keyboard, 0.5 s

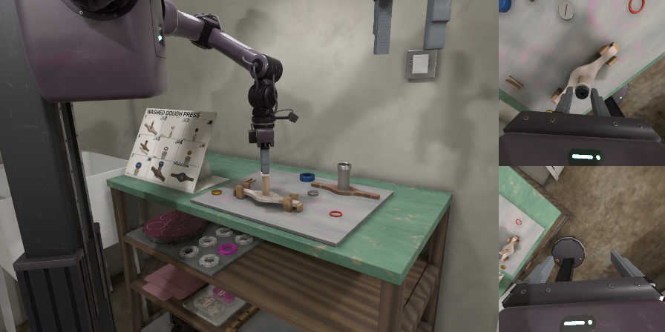R 204 -23 475, 0 100 0, 13 0 -99, 110. L 35 286 982, 0 100 0, 4 0 -100, 34. Camera 1253, -1 27 96, 100 4 0

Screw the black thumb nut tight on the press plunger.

L> q60
